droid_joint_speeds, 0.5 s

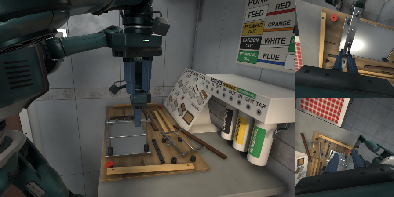R joints 109 33 -85 101 -71 101 -58, 421 -110 326, 1 0 -100, -78 -63 -1, 38. L joints 104 24 -112 102 100 -74 -101, 428 73 147, -1 3 -100, -8 100 3, 15. Torso joints 404. Base. Camera 398 -526 432, 11 95 -31, 99 -10 3

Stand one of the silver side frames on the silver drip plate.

[0.00, 0.00, 0.00, 0.00, 0.00, 0.00, 0.00, 0.65, -0.04, -0.01, -0.02, -0.01, -0.04, 0.03, 0.01, 1.00, 0.000, 0.000, 0.000, 0.000]
